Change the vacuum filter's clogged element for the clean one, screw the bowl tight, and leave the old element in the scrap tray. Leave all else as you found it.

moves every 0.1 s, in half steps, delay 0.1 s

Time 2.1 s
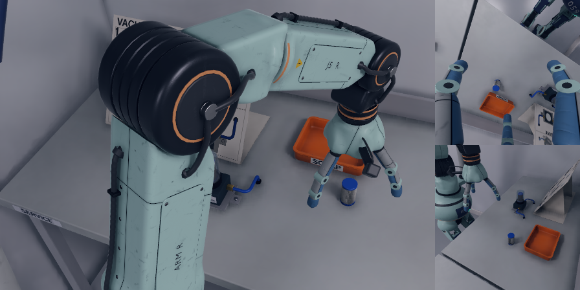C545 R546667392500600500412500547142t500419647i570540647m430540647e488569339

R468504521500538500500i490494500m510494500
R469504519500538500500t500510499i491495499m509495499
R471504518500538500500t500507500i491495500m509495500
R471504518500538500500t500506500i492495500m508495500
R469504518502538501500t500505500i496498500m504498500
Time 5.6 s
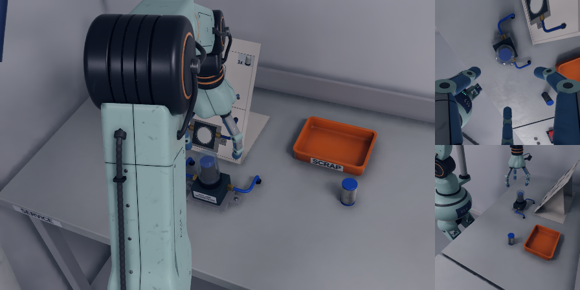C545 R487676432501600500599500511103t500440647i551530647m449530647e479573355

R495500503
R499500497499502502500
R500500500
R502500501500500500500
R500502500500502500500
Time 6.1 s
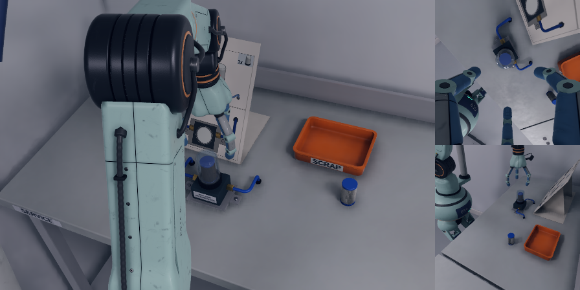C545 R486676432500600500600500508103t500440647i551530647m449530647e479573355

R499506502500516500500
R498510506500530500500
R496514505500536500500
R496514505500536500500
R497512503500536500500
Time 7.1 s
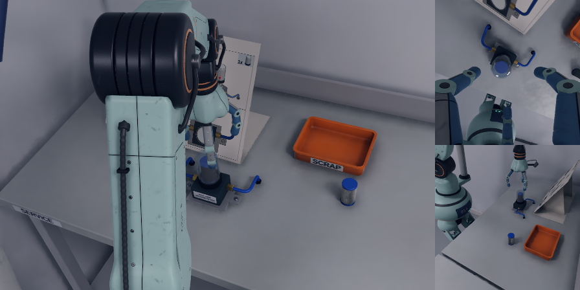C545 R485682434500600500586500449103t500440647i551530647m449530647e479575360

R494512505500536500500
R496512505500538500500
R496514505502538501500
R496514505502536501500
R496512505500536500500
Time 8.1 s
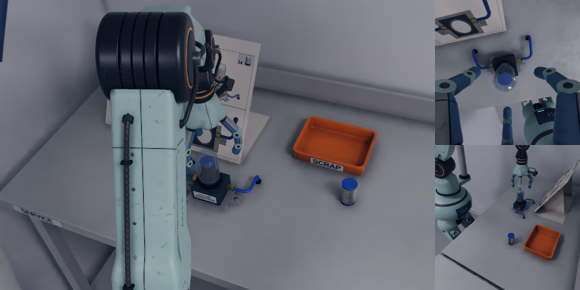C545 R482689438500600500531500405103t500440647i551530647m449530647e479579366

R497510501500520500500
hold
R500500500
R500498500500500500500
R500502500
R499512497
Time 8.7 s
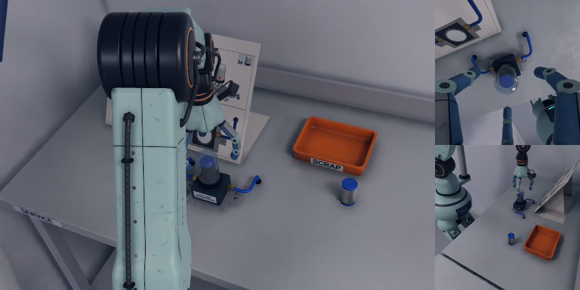C545 R482691438500600500522500402103t500440647i551530647m449530647e479579366

R497522497
R495528496
R495528496
R496530499
R499530497
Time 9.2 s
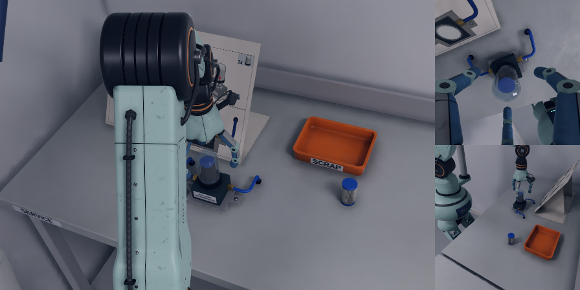C545 R481698437500600500522500402103t500440647i551530647m449530647e478581369

R500528500
R500526500
R500516500
hold
R500500500
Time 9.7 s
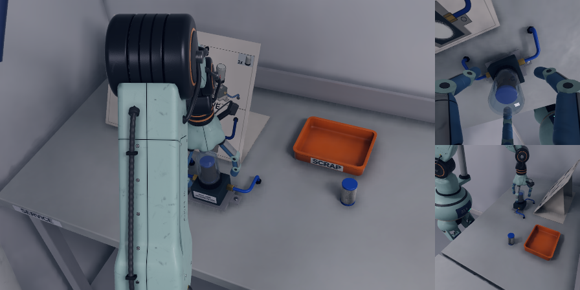C545 R481703437500600500522500402103t500440647i551530647m449530647e479583372

hold
Rt500505500i496498500m504498500
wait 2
Rt500502500i496498500m504498500
Ri496498500m504498500
Rt500501500i496498500m504498500
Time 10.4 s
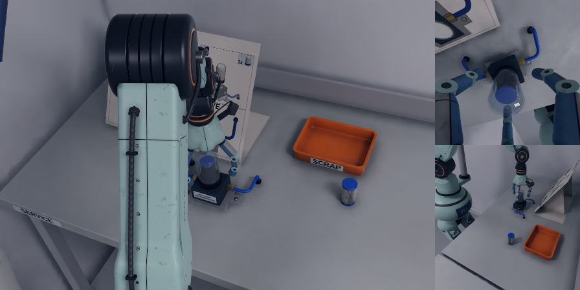C545 R481703437500600500522500402093t500445647i547527647m453527647e479583372

Rt500502500i496497500m504497500
Rt500503500i496497500m504497500
Rt500504500i496497500m504497500
Rt500504500i496498500m504498500
Rt500504500i496498500m504498500
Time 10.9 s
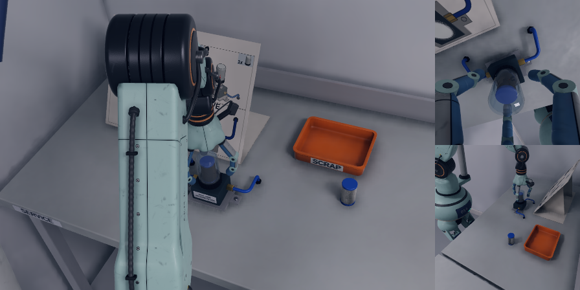C545 R481703437500600500522500402081t500449647i541524647m459524647e479583372

Rt500505500i496498500m504498500
Rt500505500i496497500m504497500
Rt500505500i496497500m504497500
Rt500505500i495497500m505497500
Rt500505500i495497500m505498500
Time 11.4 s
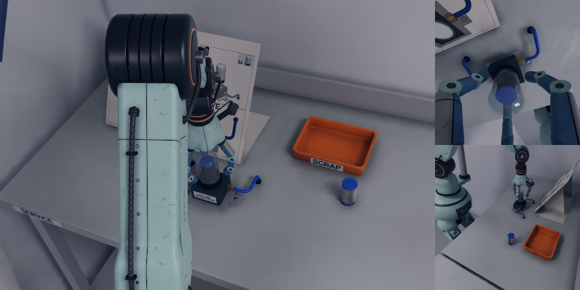C545 R481703437500600500522500402068t500456647i536520647m464520647e479583372

Rt500506500i495497500m505497500
Rt500506500i495497500m505497500
Rt500506500i495497500m505497500
Rt500506500i495497500m505497500
Rt500506500i495497500m505497500
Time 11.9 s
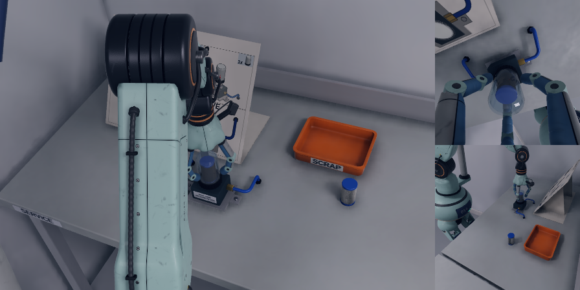C545 R481703437500600500522500402052t500464647i529516647m471516647e479583372

Rt500506500i495497500m505497500
Rt500502499i498499499m502499499
Rt500511496i486492494m514492494
Rt500521491i474486486m526485486
Rt500528487i467482480m533481480
Rt500527488i468482481m532481481
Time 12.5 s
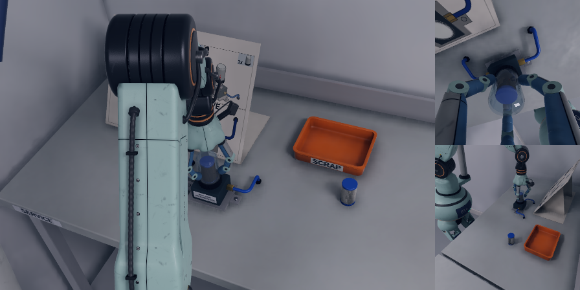C545 R481704437500600500522500402044t500469646i525514646m475515646e479583372

Rt500526489
hold
R503496499m531481482
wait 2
R501496498500486500500
R501496498500470500500
R501496498500464500500
R499496497500464500500i473480483m534485482
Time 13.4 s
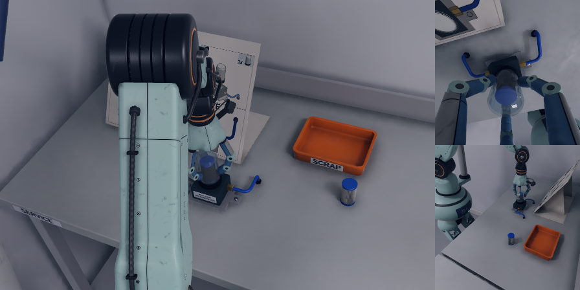C545 R481704437500600500539500408043t500469646i522516646m472512646e479583372

R497496497500464500500
R497496497500462500500i475479483m536487481
R497496497500460500500
R497496497500460500500
R499494497500462500500
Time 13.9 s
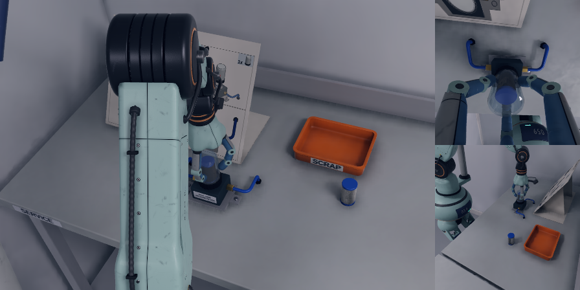C545 R481703437500600500567500426043t500469646i525514646m474514646e479583372

R499494497500462500500i471480482
R501496498500462500500
R501496498502464501500
R501494498502464501500i469482481m531483481
R501494498500464500500
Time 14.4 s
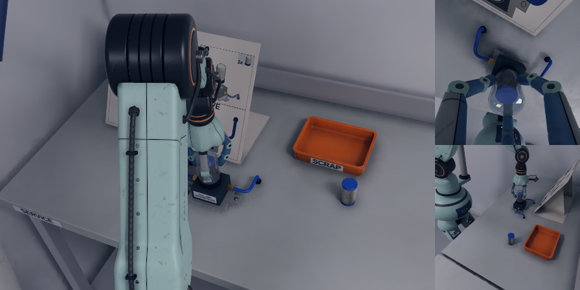C545 R481703437500600500589500454043t500468646i526513646m476515646e479583372

R499494497500464500500
R499494497500464500500
R499494497500464500500
R499494497500464500500m530482482
R499494497500464500500
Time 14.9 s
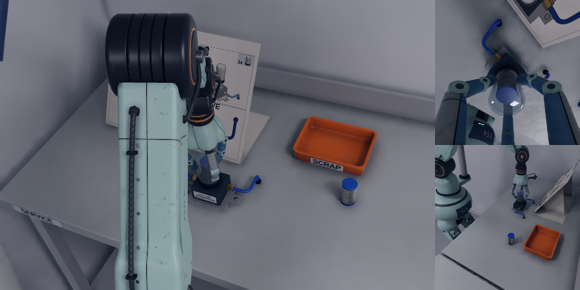C545 R481703437500600500599500486043t500469646i526513646m476515646e479583372

R499494496500464500500
R499494496500464500500
R499494496499464502500i468483481
R499494496499464502500
R499494496500464500500
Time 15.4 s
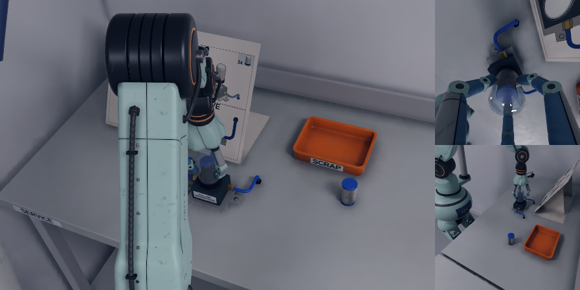C545 R481703437500600500598500520043t500469646i526514646m476515646e479583372

R499494496500464500500
R500494494500464500500m530481481
R500494494500464500500
R499494496500466500500
R499494496498478499500
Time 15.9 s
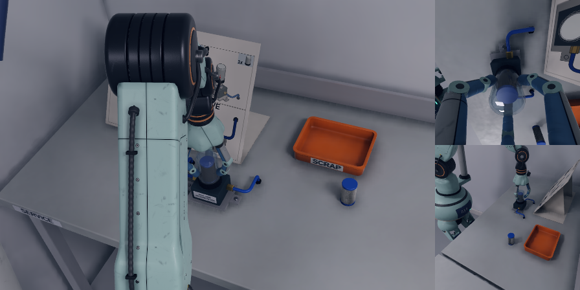C545 R481703437500600501586500551043t500469646i526514646m476515646e479583372

hold
hold
R500494494499484502500
R500494494499468502500
R499494496500464500500
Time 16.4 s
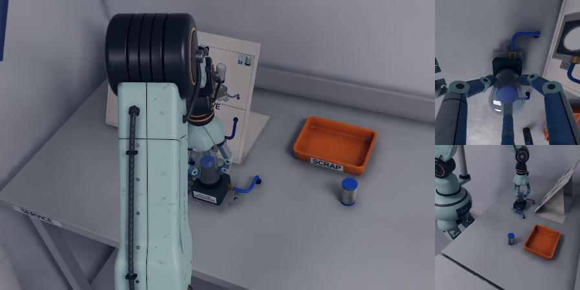C545 R481703437500600500577500564043t500469646i526515646m476516646e479583372

R499492496500462500500m529480481
R499492496500462500500
R501494496500462500500
R501494496500462500500
R499494496498464499500
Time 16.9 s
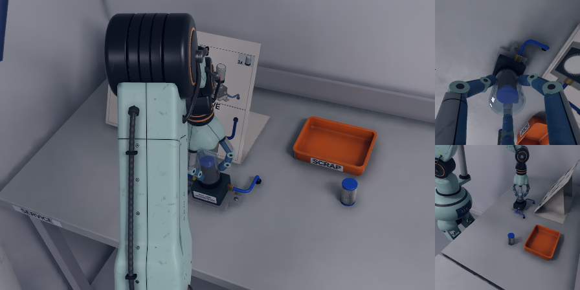C545 R481703438500600500550500587043t500470646i526515646m475515646e479583372

R499492496498462499500
R499492496500462500500
R501492496500462500500
R501492496500462500500
R501492496500462500500
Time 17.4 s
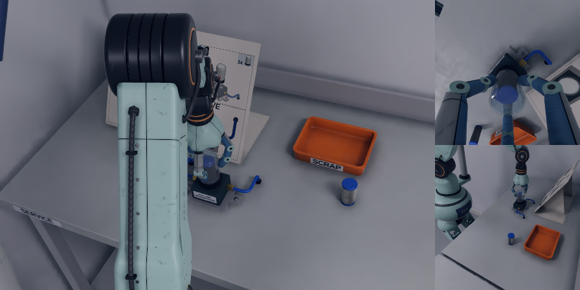C545 R481703438500600500517500599043t500470646i525515646m475515646e479583372

R501492496500462500500
R500492494500462500500
R500492494498462499500
R501492496498462499500
R501492496500462500500
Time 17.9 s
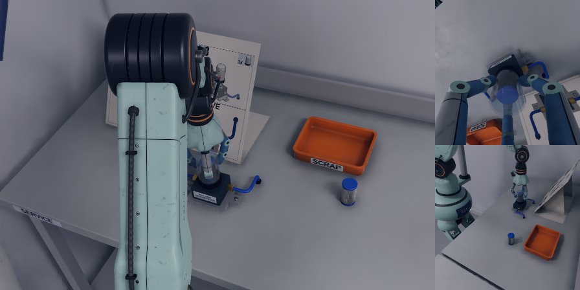C545 R481703437500600500481500598043t500470646i525516646m474516646e478583372

R501492496500462500500
R501494496500464500500
R501494496500464500500
R501494496500462500500
R501494496498462499500
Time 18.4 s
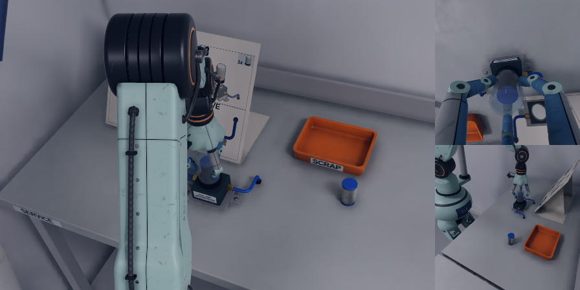C545 R481703437500600500448500585043t500470646i525516646m474515646e479583372

R501494496498462499500
R501492496500462500500
R501492496500462500500
R501492496500462500500t500523490i470479481m532481481
R501492496500462500500
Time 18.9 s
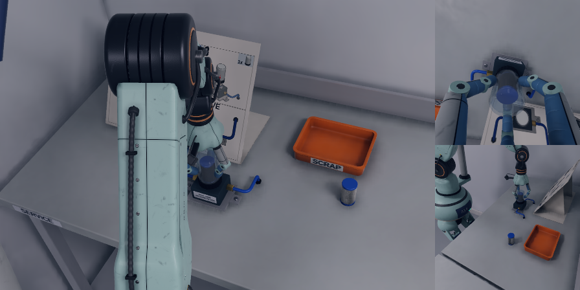C545 R481703437500600500421500561043t500470646i524516646m474515646e479583372

R503492497500462500500
R503492497500462500500
R501492496500462500500
R501492496500464500500
R501492496500462500500
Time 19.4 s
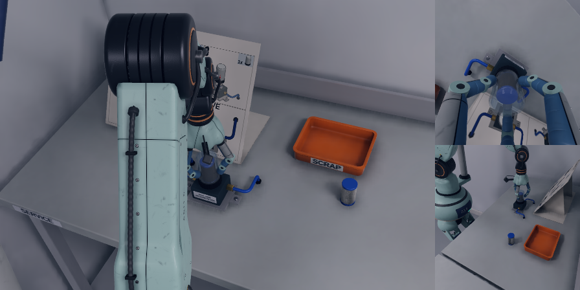C545 R481703437500600500405500530043t500470646i524516646m474515646e479583372

R503492497500462500500
R503492497501462498500m533482481
R503492499501462498500
R503492497500462500500
R503492497500462500500
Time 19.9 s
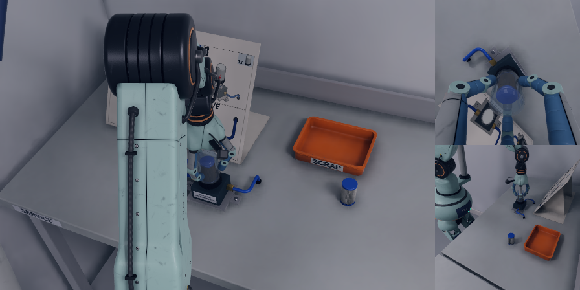C545 R481703437500600500400500494043t500470646i524516646m474515647e479583372

R501492496500462500500
R501492498500462500500
R501492498500462500500i471479481m534482480
R501492498500462500500
R501494498500464500500
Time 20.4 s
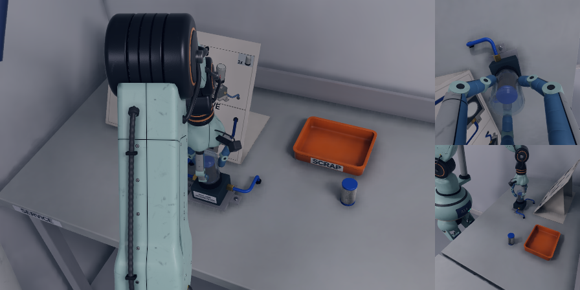C545 R481703437500600500409500459043t500469646i524515646m474515647e479583372

R503492499501464498500
R503492499501462498500
R501492498500462500500
R501492498500462500500
R501492498500462500500
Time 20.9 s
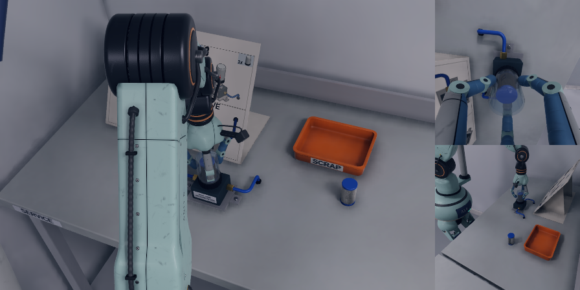C545 R481703437500600500429500430043t500469646i524515646m474515646e479583372

R501492498500462500500
R501492498500462500500
R501492498500462500500
R501492498500462500500
R501492498500464500500
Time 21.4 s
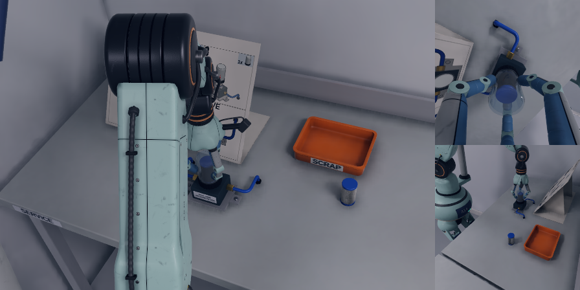C545 R481703437500600500458500409043t500469646i525514646m474515646e479583372

R500492500500466500500
R500492500500478500500
hold
hold
Rt500519493i476485488m526487487
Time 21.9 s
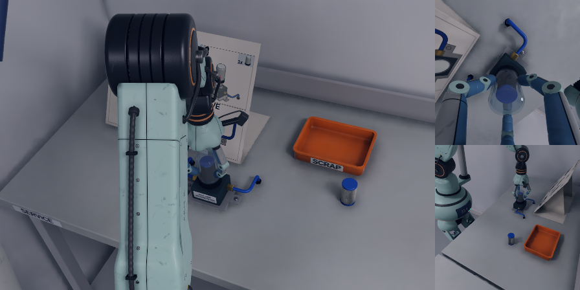C545 R481703437500600500473500404043t500469646i525514646m475515646e479583372

Rt500507498i491494497m509495497
Rt500499500i501500500m499500500
Rt500497500i502501500m497501500
Rt500495500i504502500m496502500
Rt500484499i515509499m486508499
Rt500487499
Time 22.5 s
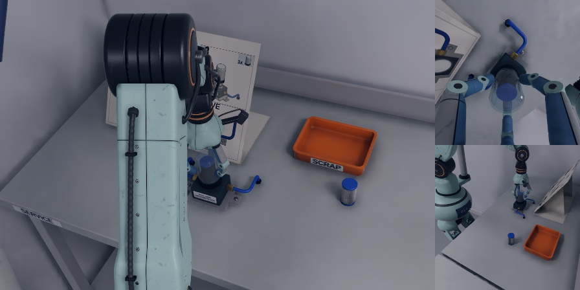C545 R481702437500600500473500404056t500462647i531517647m469518647e479582371

Rt500492500i510506500m490506500
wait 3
Rm501500500
hold
hold
R500502500
hold
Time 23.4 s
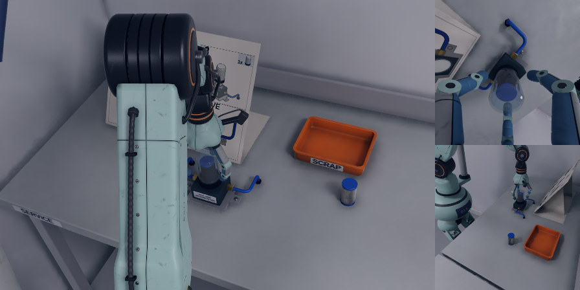C545 R481702437500600500473500404077t500454647i541523647m460524647e479583372

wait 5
R500502500
hold
hold
hold
R500498500500546500500
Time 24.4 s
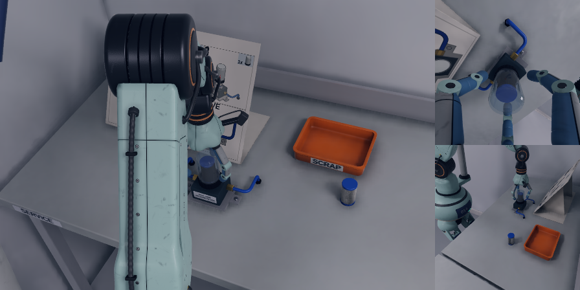C545 R481703437500600500473500404077t500454647i541523647m460524647e479583372

R500498500500592500500
R500500500500606500500
R500500500500608500500
R500500500500610500500
R500500500500608500500
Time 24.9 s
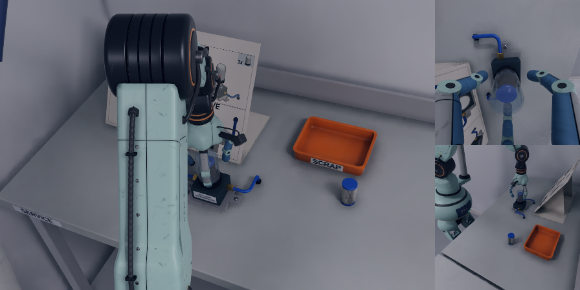C545 R481702437500600500406500467077t500454647i541523647m460524647e479583371

R500500500500608500500
R500500500500608500500
R500500500500608500500
R500500500500608500500
R500500500500610500500
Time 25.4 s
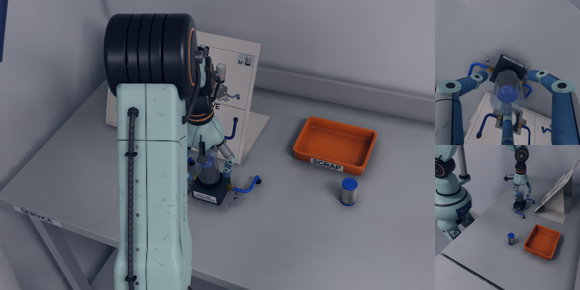C545 R481702437500600500423500564077t500454647i541523647m460524647e479582371

R500500500500610500500
R500500500500610500500
R500500500500608500500
R501500498499608502500
R503500499499608502500
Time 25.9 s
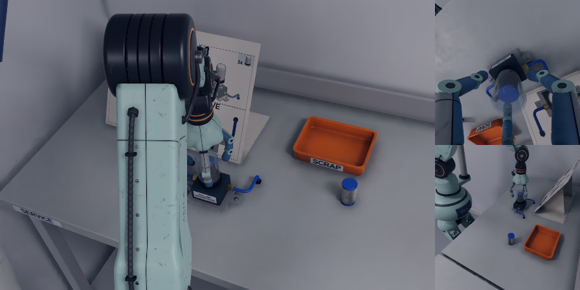C545 R481702437500600500516500599077t500454647i541523647m460524647e479582371

R502500501500608500500
R499500502500608500500
R499500502500608500500
R502500501500610500500
R500500500500608500500
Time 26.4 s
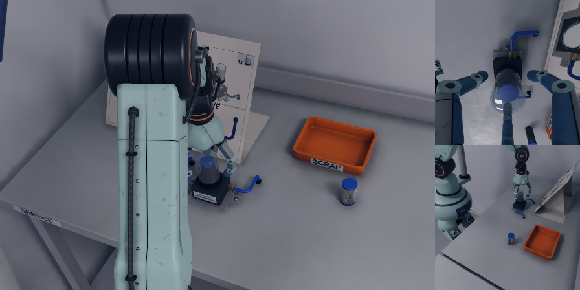C545 R481702437500600500593500537077t500454647i541523647m460524647e479583372

R500500500500608500500
R498500499500608500500
R498500499500608500500
R498500499500608500500
R500500500500610500500
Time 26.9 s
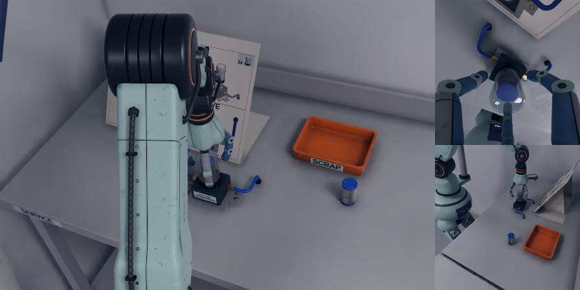C545 R481702437500600500579500439077t500454647i541523647m460524647e479583372

R500500500500610500500
R500498500500600500500
R500498500500562500500
hold
hold
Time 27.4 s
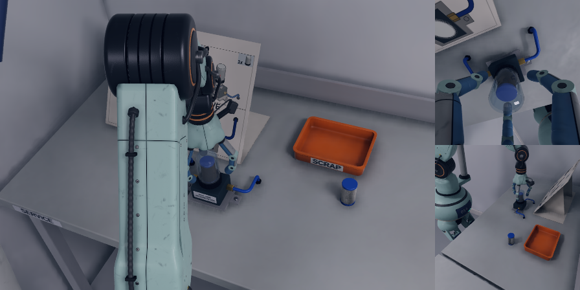C545 R481702437500600500522500402077t500454647i541523647m460524647e479582371

R500500500500500500500
hold
Rt500505500i495498500m504497500
hold
Rt500505500m504497500
Rt500505500i495497500m505497500
Rt500505500i495497500m505497500
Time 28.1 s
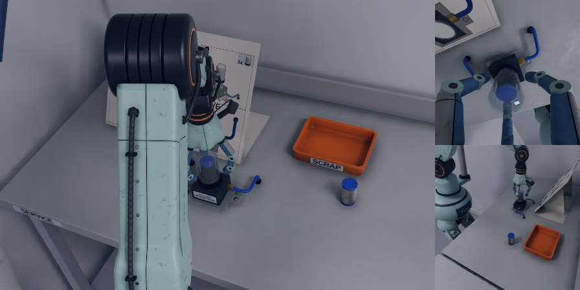C545 R481702437500600500522500402066t500459647i536521647m464521647e479582371

Rt500505500i495497500m505497500
Rt500505500i495497500m505497500
Rt500505500i495497500m505497500
Rt500505500i495497500m505497500
Rt500505500i495497500m505497500
